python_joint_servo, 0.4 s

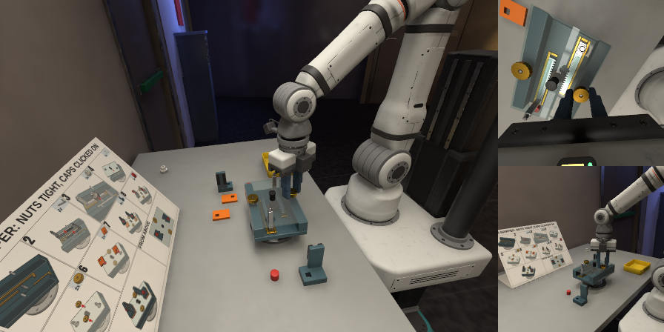R joints -10 -12 139 0 53 -109, 329 49 114, -1 0 -100, -87 -49 1, 26. Torso joints 380. Base. Camera 481 508 474, -9 -86 -51, -99 14 -6
arm.servo_j([-0.177, -0.202, 2.419, 0.006, 0.933, -1.906])
arm.gripper.move(0.026)
torso.move(0.380)
base.move(0.000, 0.000, 0.000)

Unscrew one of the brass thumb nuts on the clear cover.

arm.servo_j([-0.177, -0.201, 2.418, 0.006, 0.935, -2.830])
arm.gripper.move(0.040)
